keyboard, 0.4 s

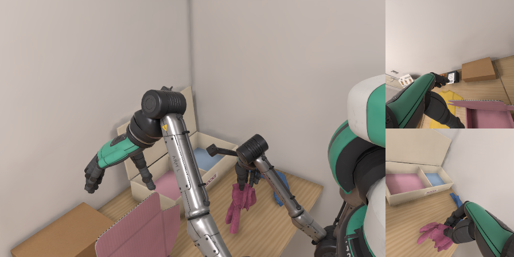R 127 708 879, -4 100 0, 14 0 99, 0, tips 14 37 125, 21 52 126, 4 52 126, -13 47 121, -28 48 110. L -159 483 612, 0 100 0, 99 0 -15, 96, tips 15 12 123, 21 -106 124, 4 -106 125, -13 -107 122, -28 -104 102. Base. Camera 913, -1 50 86, 100 3 0

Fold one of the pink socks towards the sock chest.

R> x1
